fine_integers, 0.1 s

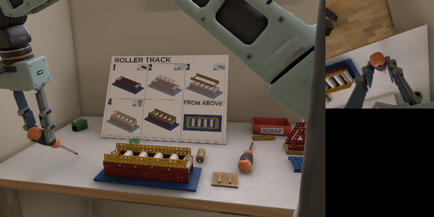R 494 432 122, 15 -10 -98, 50 87 -1, 33. Base. Camera -208 274 347, 95 -19 -26, -21 -98 -3
49387,43190,12182,7649,28656,-801,3264,0,0,0

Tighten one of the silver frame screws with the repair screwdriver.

49979,41354,16055,12586,31039,1423,2807,6,-12,-3
